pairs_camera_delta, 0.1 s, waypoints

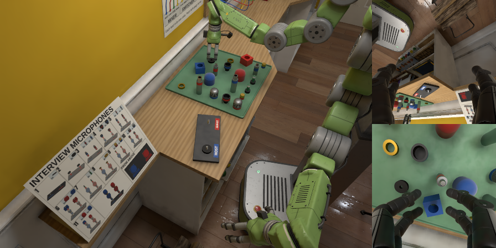R 138 -364 1403, 0 66 75, -11 75 -65, 42, tips 18 -29 146, 18 29 146, -18 29 147, -18 -29 147. L 190 300 802, -18 21 96, -94 26 -23, 126, tips 18 74 147, 18 -74 147, -18 -74 147, -18 74 147. Base. Camera 946, 0 -65 -76

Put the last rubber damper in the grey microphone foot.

R: position x=+1 y=-20 z=+19 rotation rx=+0.7 ry=+0.0 rz=+0.0 grip=+1 thumb thumb_x=+0 thumb_y=+0 thumb_z=+0 index index_x=+0 index_y=+0 index_z=+0 middle middle_x=+0 middle_y=+0 middle_z=+0 ring ring_x=+0 ring_y=+0 ring_z=-1 | L: position x=+0 y=+1 z=+0 rotation rx=-0.1 ry=+0.2 rz=+0.8 | base forward=+1 left=+0 turn_left=+0.0
